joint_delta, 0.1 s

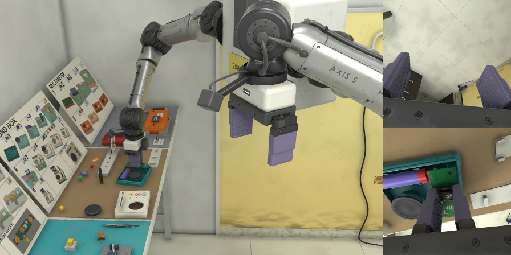R joints 27 74 -80 109 50 -50 87, 281 -428 43, 0 -1 -100, -63 -78 0, 19. L joints 75 81 -48 119 102 -115 39, 367 441 532, 0 0 -100, 0 -100 0, 94. Torso joints 501. Base. Camera 737 947 847, -40 -81 -42, -89 46 -2

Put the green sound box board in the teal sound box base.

R499499500498500502498491 B500500500
